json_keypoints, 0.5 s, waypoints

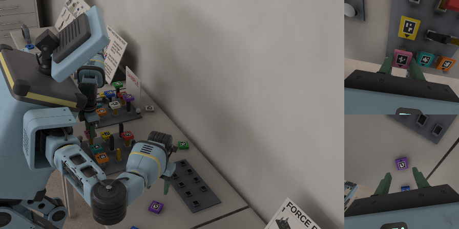R 369 -398 103, 0 0 -100, 61 -79 0, 57. L 266 45 87, 0 1 -100, -1 -100 -1, 43. Base. Camera -141 -1319 1114, 43 72 -55, 88 -48 6
{"right": {"points": [368.2, -398.7, 223.5, 344.8, -367.9, 103.4, 392.4, -428.9, 103.5]}, "left": {"points": [266.5, 44.7, 207.3, 266.1, 13.8, 87.2, 266.6, 77.0, 87.5]}, "base": [0.0, 0.0, 0.000]}

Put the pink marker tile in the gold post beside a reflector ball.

{"right": {"points": [368.0, -398.6, 223.4, 344.5, -367.8, 103.4, 392.1, -428.9, 103.5]}, "left": {"points": [266.5, 44.7, 204.5, 266.2, 16.7, 84.4, 266.6, 74.1, 84.7]}, "base": [-0.3, 0.0, 0.000]}
